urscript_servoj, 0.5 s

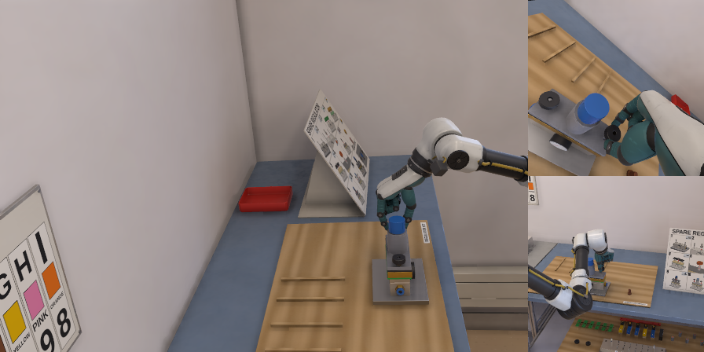R joints 17 39 99 31 -76 15, 513 -440 128, 0 0 -100, 99 -15 0, 10, tips 15 30 124, 16 64 126, 6 45 63, -10 43 56, -22 42 51. Torso joints 355. Base. Camera 737 746 776, 4 -92 -39, -99 0 -12
servoj([0.2899, 0.6735, 1.7363, 0.5461, -1.3307, 0.2531])
rq_move(229)
set_thumb([0.015, 0.030, 0.124])
set_index([0.016, 0.064, 0.126])
set_middle([0.006, 0.045, 0.063])
set_ring([-0.010, 0.043, 0.056])
set_little([-0.022, 0.042, 0.051])
set_torso([0.355])
set_base([0.000, 0.000, 0.0000])

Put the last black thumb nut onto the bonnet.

servoj([0.2759, 0.6622, 1.7193, 0.5360, -1.3031, 0.2442])
rq_move(255)
set_thumb([0.016, 0.047, 0.119])
set_index([0.017, 0.047, 0.120])
set_ring([-0.010, 0.042, 0.057])
set_little([-0.021, 0.042, 0.051])
set_base([0.000, 0.000, 0.0003])
